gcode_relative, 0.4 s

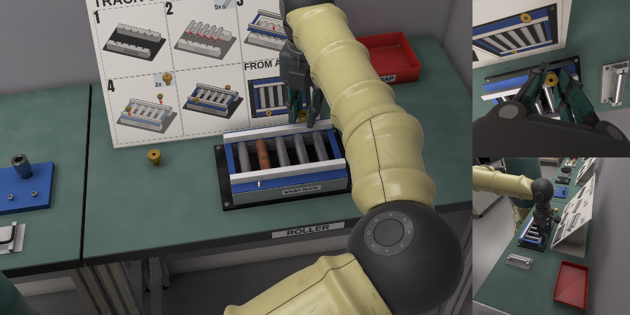R 781 28 932, 0 0 -100, 47 -88 0, 22. Camera 219 -543 1700, 38 55 -74, 77 -63 -7

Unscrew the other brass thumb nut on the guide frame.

G91 G1 X0.0 Y-0.1 Z0.0 A0.0 B0.0 C0.0 S35.6
